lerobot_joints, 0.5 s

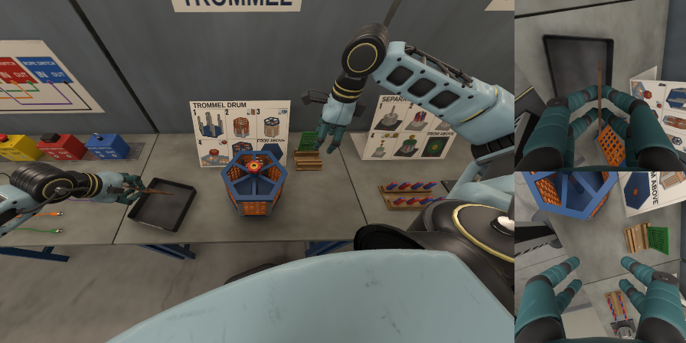R joints 72 79 -58 122 94 -104 78, 388 -321 339, 0 0 -100, 81 -58 0, 55, tips 19 -36 131, 19 36 131, -19 36 131, -19 -36 131. L joints 71 73 -86 113 -104 54 9, 496 261 202, 36 -24 -90, 75 -50 43, 0, tips 19 6 131, 19 -8 131, -19 -8 130, -19 6 130. Torso joints 828. Base. Camera 120 -23 695, 52 -18 -83, -33 -94 0
{"right_j1.pos": 72.1, "right_j2.pos": 78.6, "right_j3.pos": -58.4, "right_j4.pos": 121.7, "right_j5.pos": 94.4, "right_j6.pos": -103.6, "right_j7.pos": 78.4, "right_grip.pos": 49, "right_thumb_x.pos": 18.7, "right_thumb_y.pos": -35.5, "right_thumb_z.pos": 131.4, "right_index_x.pos": 18.6, "right_index_y.pos": 35.9, "right_index_z.pos": 130.8, "right_middle_x.pos": -18.6, "right_middle_y.pos": 35.9, "right_middle_z.pos": 130.7, "right_ring_x.pos": -18.6, "right_ring_y.pos": -35.8, "right_ring_z.pos": 131.2, "left_j1.pos": 71.4, "left_j2.pos": 72.9, "left_j3.pos": -86.4, "left_j4.pos": 113.2, "left_j5.pos": -104.5, "left_j6.pos": 53.8, "left_j7.pos": 8.7, "left_grip.pos": 0, "left_thumb_x.pos": 18.6, "left_thumb_y.pos": 5.9, "left_thumb_z.pos": 131.0, "left_index_x.pos": 18.6, "left_index_y.pos": -8.3, "left_index_z.pos": 130.5, "left_middle_x.pos": -18.6, "left_middle_y.pos": -7.8, "left_middle_z.pos": 130.4, "left_ring_x.pos": -18.6, "left_ring_y.pos": 6.3, "left_ring_z.pos": 130.1, "t1.pos": 827.8, "forward.pos": 0.0, "left.pos": 0.0, "turn_left.pos": 0.0}

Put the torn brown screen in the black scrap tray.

{"right_j1.pos": 72.1, "right_j2.pos": 78.5, "right_j3.pos": -58.4, "right_j4.pos": 121.6, "right_j5.pos": 94.3, "right_j6.pos": -103.6, "right_j7.pos": 78.4, "right_grip.pos": 49, "right_thumb_x.pos": 18.7, "right_thumb_y.pos": -35.5, "right_thumb_z.pos": 131.4, "right_index_x.pos": 18.6, "right_index_y.pos": 36.0, "right_index_z.pos": 130.9, "right_middle_x.pos": -18.6, "right_middle_y.pos": 36.2, "right_middle_z.pos": 130.6, "right_ring_x.pos": -18.6, "right_ring_y.pos": -35.7, "right_ring_z.pos": 131.3, "left_j1.pos": 61.5, "left_j2.pos": 80.3, "left_j3.pos": -90.0, "left_j4.pos": 115.4, "left_j5.pos": -113.2, "left_j6.pos": 27.7, "left_j7.pos": 8.9, "left_grip.pos": 0, "left_thumb_x.pos": 18.6, "left_thumb_y.pos": -7.9, "left_thumb_z.pos": 124.2, "left_index_x.pos": 18.6, "left_index_y.pos": 14.7, "left_index_z.pos": 117.5, "left_middle_x.pos": -18.6, "left_middle_y.pos": 15.9, "left_middle_z.pos": 116.5, "left_ring_x.pos": -18.6, "left_ring_y.pos": -13.9, "left_ring_z.pos": 118.1, "t1.pos": 827.8, "forward.pos": 0.1, "left.pos": 0.0, "turn_left.pos": 0.0}
